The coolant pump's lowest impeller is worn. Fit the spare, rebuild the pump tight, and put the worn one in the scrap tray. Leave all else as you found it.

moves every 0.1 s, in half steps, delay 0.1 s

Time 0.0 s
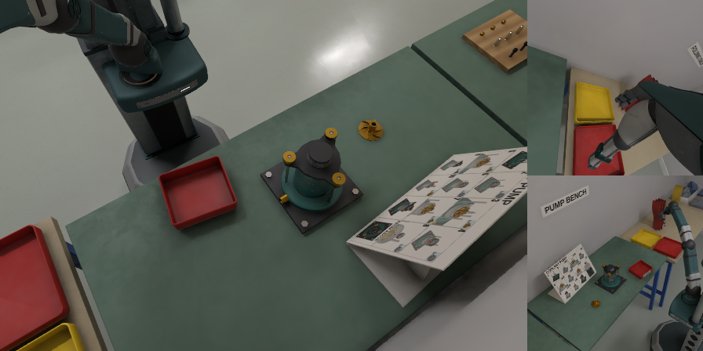C563 R389623291500600500490500400096t515488623i521606624m504606625e396614397

hold
R500498500
R500492500e500492500
R500484500e501482502
R500476500e501474502
R500470500e500468500
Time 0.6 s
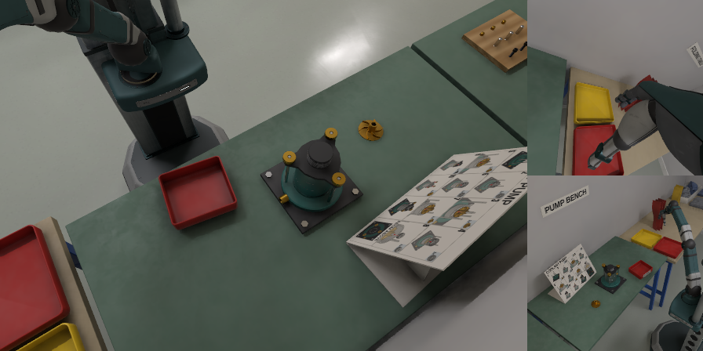C563 R389621291500600500490500400096t515488623i521606624m504606625e396612397

R500464500e500462500
R500456500e499460498
R500450500e499464492
R500450500e498466490
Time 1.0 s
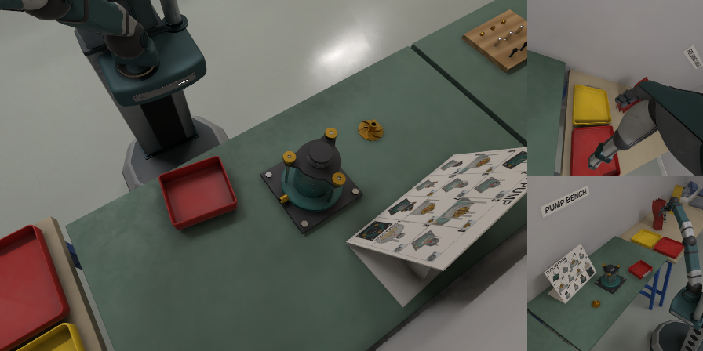C563 R389613291500600500490500400096t515488623i521606624m504606625e396605397

R500456500e500464496
R500460500e500460500
R500460500e500458500
R500458500e500458500
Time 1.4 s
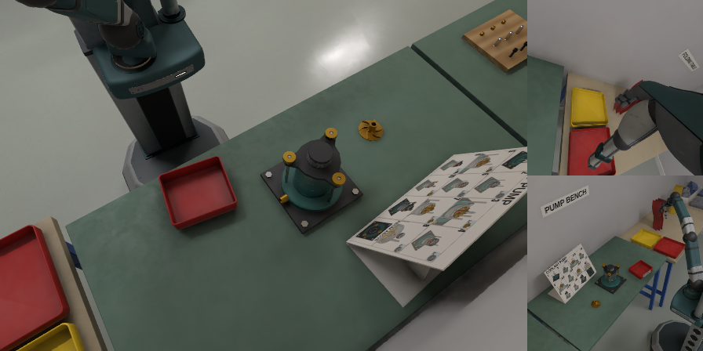C563 R389603291500600500490500400096t515488623i521606624m504606625e396597395

R500458500e500458500
R500456500e499460498
R500458500e500458500
R500458500e500458500
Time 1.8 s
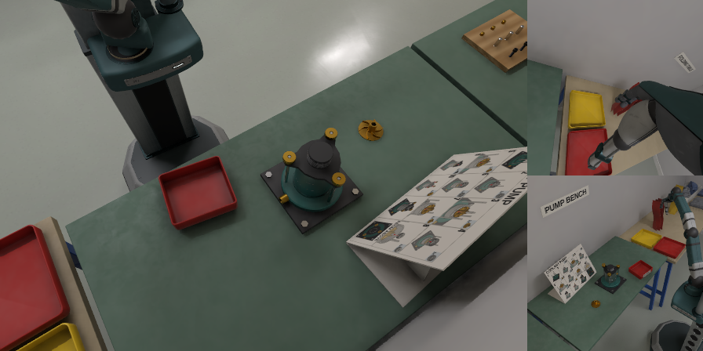C563 R389593291500600500490500400096t515488623i521606624m504606625e396588395

R500458500e500458500
R500460500e501456502
R500458500e500458500
R500458500e500458500
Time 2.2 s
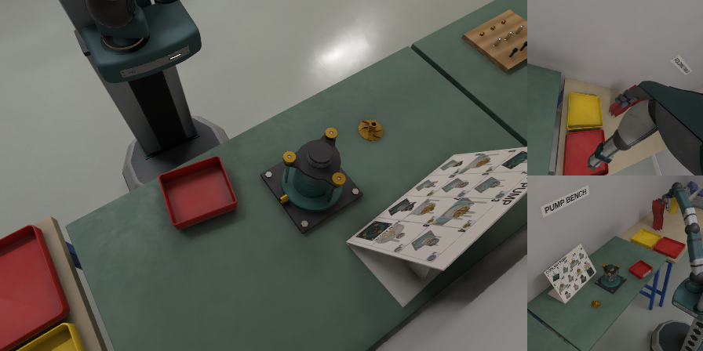C563 R389585291500600500490500400096t515488623i521606624m504606625e396579395

R500460500e501456502
R500458500e500458500
R500458500e500458500
R500458500e500458500
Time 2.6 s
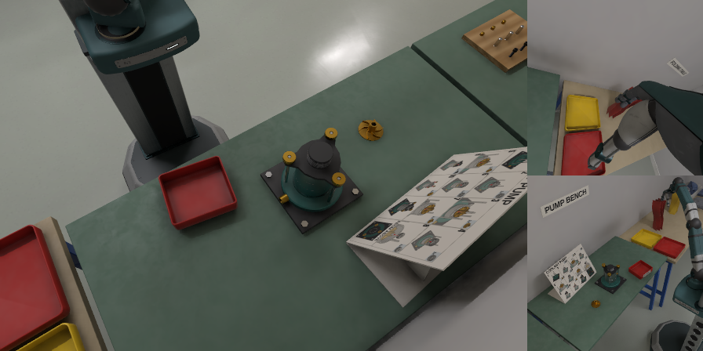C563 R389575291500600500490500400096t515488623i521606624m504606625e396569395

R500460500e501458502
R500458500e500460500
R500458500e499460498
R500460500e501458502
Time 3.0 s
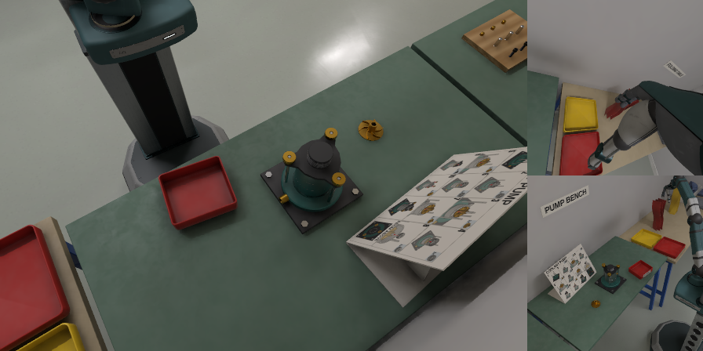C563 R389566291500600500490500400096t515488623i521606624m504606625e396561395

R500458500e500458500
R500458500e500458500
R500458500e500458500
R500460500e501458502
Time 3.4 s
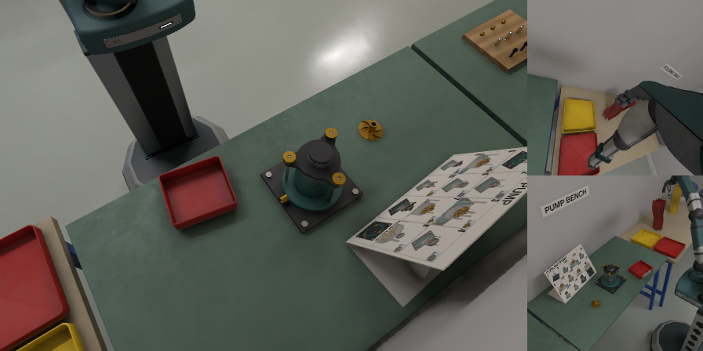C563 R389557291500600500490500400096t515488623i521606624m504606625e396552395

R500460500e501458502
R500458500e500458500
R500456500e500458500
R500460500e501456502
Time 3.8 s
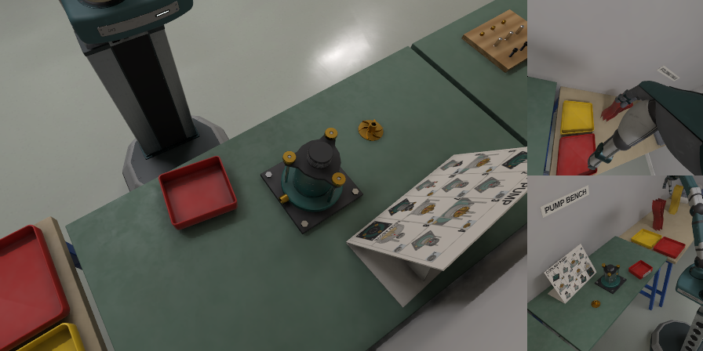C563 R389549291500600500490500400096t515488623i521606624m504606625e396542395

R500468500e501452508
R500474500e502456512
R500482500e500470506
R500490500e501488502
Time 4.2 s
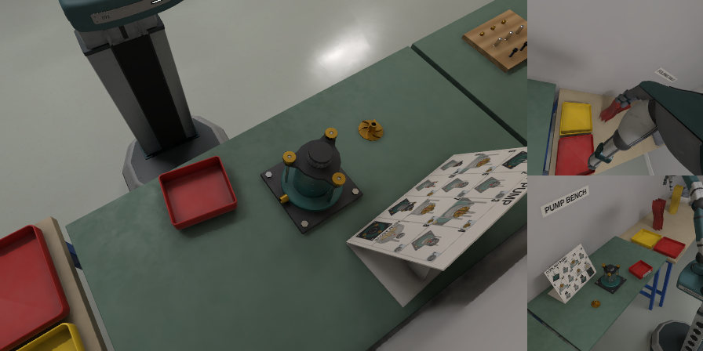C563 R389541291500600500490500400096t515488623i521606624m504606625e396533397

hold
hold
B504500500
B515500500
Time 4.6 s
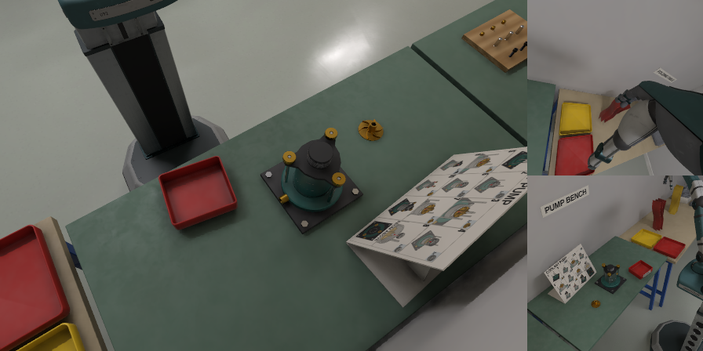C563 R389540291500600500490500400096t515488623i521606624m504606625e396531397

B530500500
B543500500
B548500500
B544500500
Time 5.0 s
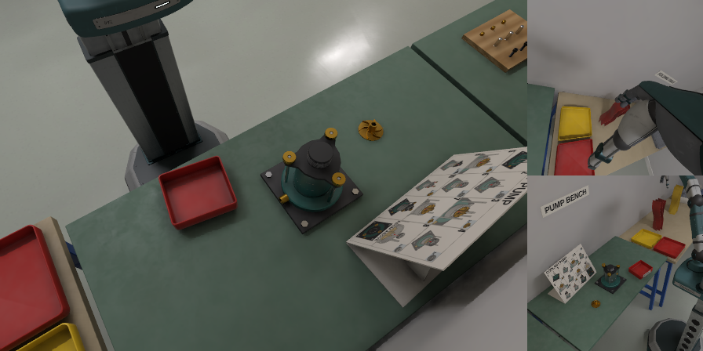C563 R394540281500600500490500400096t515488623i521606624m504606625e401531387

B533500500
B517500500
hold
hold
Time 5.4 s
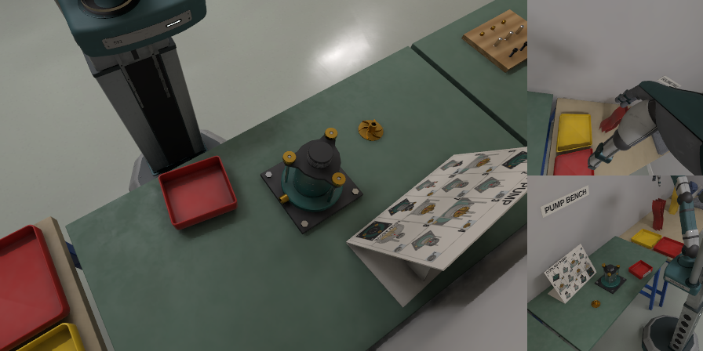C563 R402541267500600500490500400096t515488623i521606624m504606625e408531374

hold
hold
R512512504500498500500
R523522517500496500500
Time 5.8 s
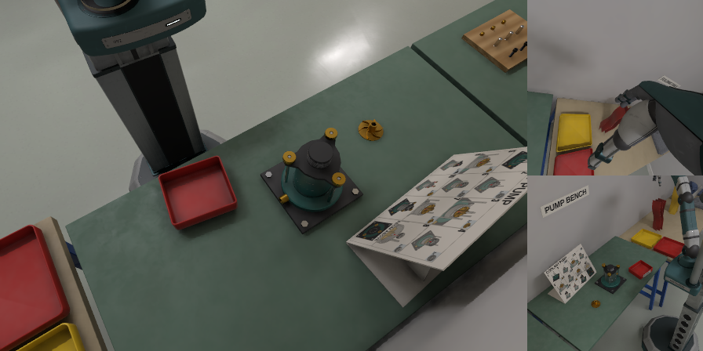C563 R401540268500600500490500400096t515488623i521606624m504606625e408531375

R538534533500494500500
R549548539500492500500
R559560544500490500500
R566562545500488500500
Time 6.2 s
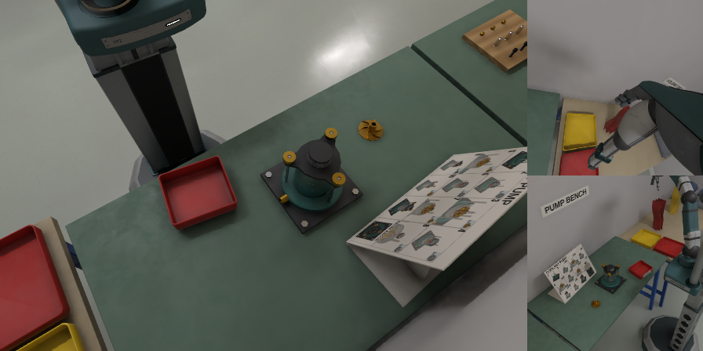C563 R408548274500600500494500400096t515488623i521606624m504606625e411524387

R571564546500486500500
R573564545500486500500
R573566545502486499500
R572566548502486499500
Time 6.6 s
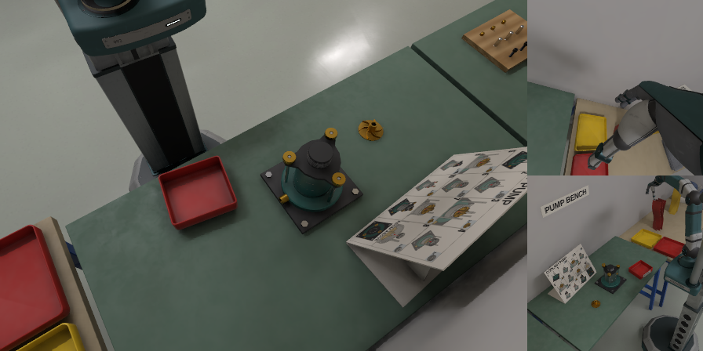C563 R423562284500600499505500400096t515488623i521606624m504606625e414519401

R570566548500486500500
R570564548500484500500
R570564548502484499500
R572566548502484499500
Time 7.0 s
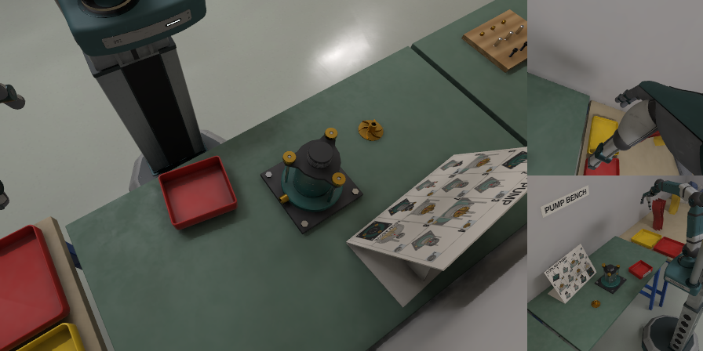C563 R437576294499600500516500401096t515488623i521606624m504606625e415517409

R571566546500484500500
R568564545500484500500
R569564547500482500500
R571564546500482500500
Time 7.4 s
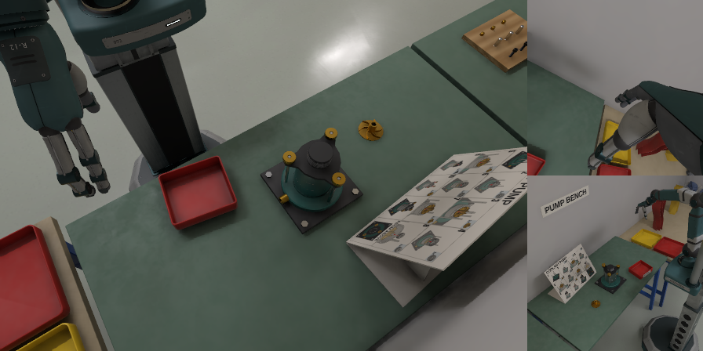C563 R451590304499600500528500404096t515488623i521606624m504606625e416516413

R573564547502482499500
R575564546502482499500
R573564547499482498500
R573564547499482498500
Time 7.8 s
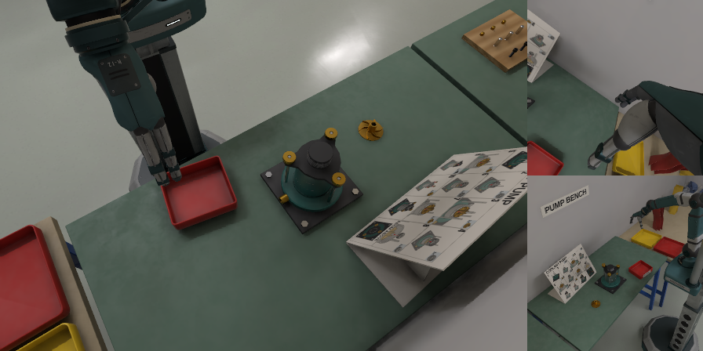C563 R465604314499600500541501409096t515488623i521606624m504606625e418516413

R572564548500480500500
R572566548500480500500
R572566548502482499500
R572566550502482499500
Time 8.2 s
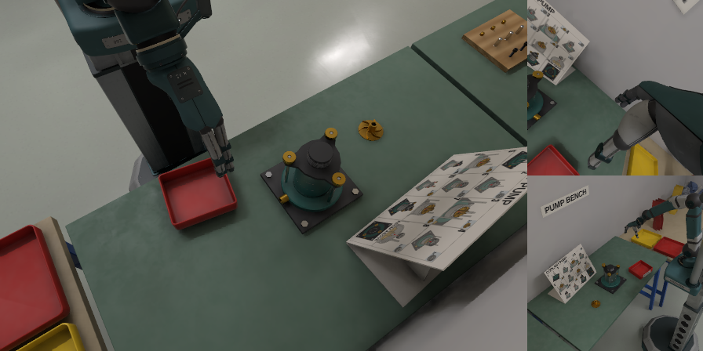C563 R480619323499600500554500416096t515488623i521606624m504606625e423517409

R573566551499480498500
R573566551499480498500
R572566550500480500500
R572564548500482500500
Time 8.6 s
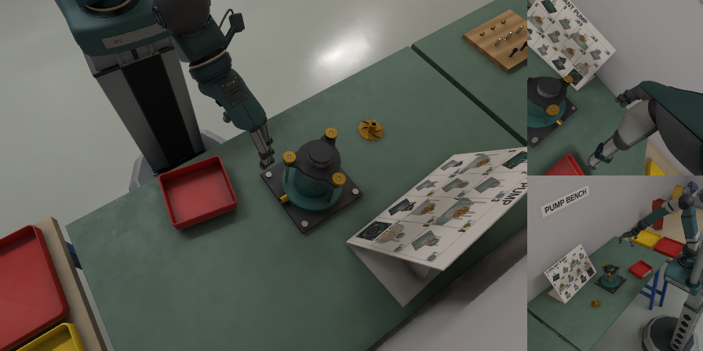C563 R495633334499600500565500424096t515488623i521606624m504606625e431520402

R566556545501484497500
R558546540501486497500
R544532530499490498500
R529522519499494498500
